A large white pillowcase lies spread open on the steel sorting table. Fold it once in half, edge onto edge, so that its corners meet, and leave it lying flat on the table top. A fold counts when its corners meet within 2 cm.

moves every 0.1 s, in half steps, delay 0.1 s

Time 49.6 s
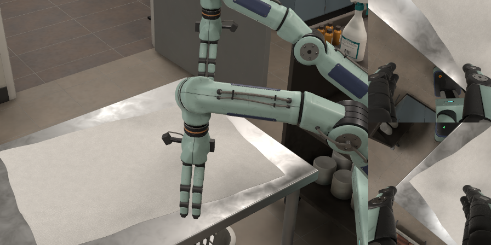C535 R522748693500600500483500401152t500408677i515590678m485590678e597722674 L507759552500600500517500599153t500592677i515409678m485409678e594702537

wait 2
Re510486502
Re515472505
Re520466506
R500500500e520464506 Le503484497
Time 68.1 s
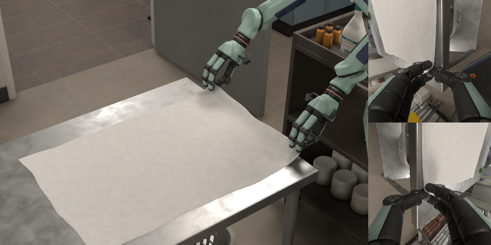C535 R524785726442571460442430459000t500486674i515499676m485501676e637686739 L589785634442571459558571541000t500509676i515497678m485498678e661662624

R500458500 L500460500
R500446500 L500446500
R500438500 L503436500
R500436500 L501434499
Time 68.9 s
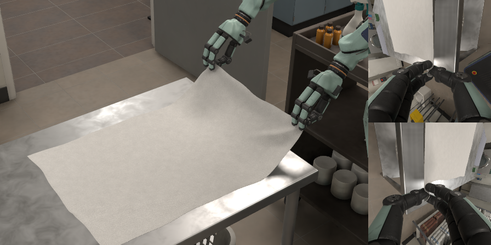C535 R524764726442571460442430459000t500486674i515499676m485501676e640673734 L589763634443571460558570541000t500509676i515497678m485498678e662648612

hold
hold
L500500500
hold
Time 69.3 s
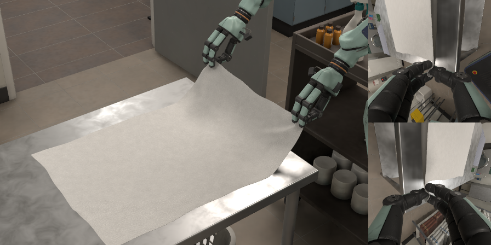C535 R524763726442571460442430459000t500486674i515499676m485501676e640672733 L589762634442571459558571541000t500509676i515497678m485498678e662648612

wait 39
R496478496501500499500 L494478497503500497500
R492456491504500496500 L488456492504500496500
R486430485507500493500 L483432488506500492500
R485414481509500492500 L481418485506500489500
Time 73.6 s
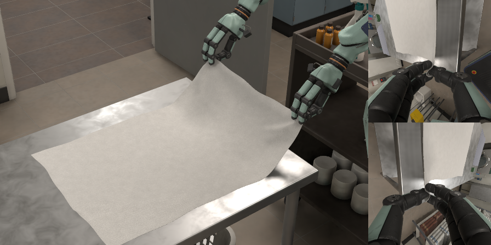C535 R523757725443573461441431458000t500486674i515498676m485501676e639666729 L588756633444573461560568542000t500509676i515497678m485498678e660642605

R484402480509502492500 L476404486509500486500
R482398478510502490500 L475396485509500486500
R480392478510502490500 L475390485509500486500
R477388478512500489500 L476388486509500486500
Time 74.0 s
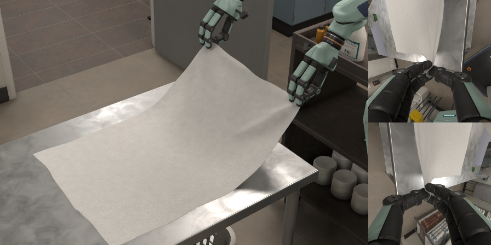C535 R520736721448579467436438454000t500486674i515498676m485501676e637654718 L583736630451581466566559546000t500509676i515497678m485498678e653630587

R475388479512500489500 L476388486509498486500
R477390478512502489500 L474386483509498486500
R478394477510502490500 L472388482509500486500
R481394477510500490500 L471390480509500486500
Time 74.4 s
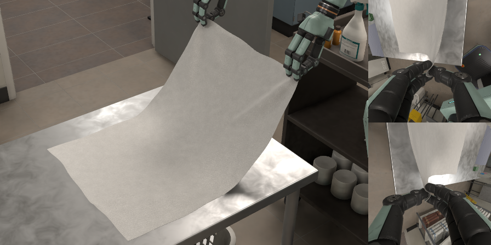C535 R515713717453585474431447450000t500486674i515498676m485500676e631649708 L578712627461588473572548550000t500509676i515497678m485498678e648624571

R482392478510502493500 L475390482510500488500
R482390481510502496500 L481390485509500489500
R492388483508502503500 L488392490506500495500
R500390489507502510500 L492394494504500499500
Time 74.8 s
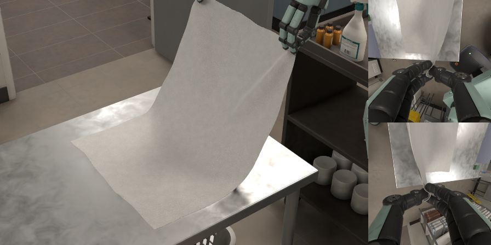C535 R511689713456588481429453448000t500486674i515498676m485500676e625647700 L574688624468593480576537553000t500509676i515497678m485498678e645622563

R506390495505502517500 L497392500503500503500
R506388500505504523500 L503392503501500504500
R506390500505504526500 L508388506501500507500
R508392500505504528500 L508386509503500509500
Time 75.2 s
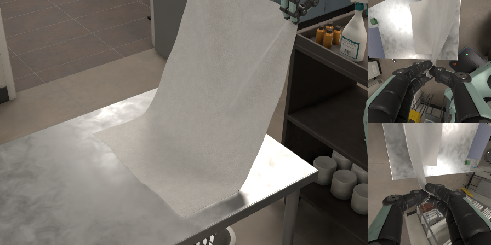C535 R512666712445582485434446447000t500486674i515498676m485501676e630642696 L573665623467593483576537554000t500509676i515497678m485498678e645622564

R511398503503502527500 L507390510501502510500
R513404505505502526500 L504398507501502510500
R510408505505504526500 L504402507501502513500
R510410502503504527500 L505404506504500516500
